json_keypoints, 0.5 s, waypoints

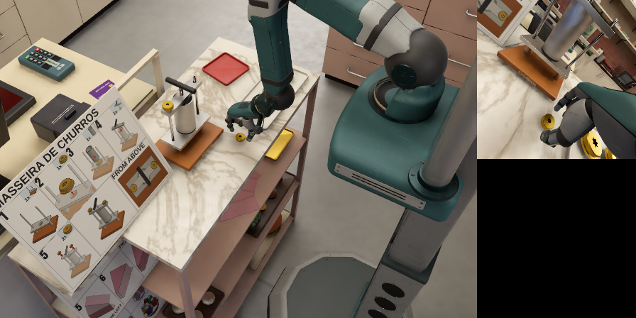R 465 -24 30, 0 0 -100, 99 -10 0, 29, tips 15 16 125, 15 78 126, 6 43 74. Base. Camera -27 812 1135, 32 -53 -78, -86 -51 0
{"arm": {"points": [464.8, -24.8, 149.7, 440.5, -21.9, 29.6, 489.7, -27.0, 29.8], "thumb": [14.8, 15.8, 124.6], "index": [14.9, 77.5, 125.8], "middle": [5.8, 42.9, 74.0]}, "base": [0.0, 0.0, 0.000]}

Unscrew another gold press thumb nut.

{"arm": {"points": [470.6, 47.6, 331.8, 445.2, 49.0, 211.9, 494.7, 51.4, 211.7], "thumb": [14.9, 15.9, 124.6], "index": [14.9, 77.1, 125.8], "middle": [5.7, 43.0, 74.3]}, "base": [0.1, 0.0, 0.000]}
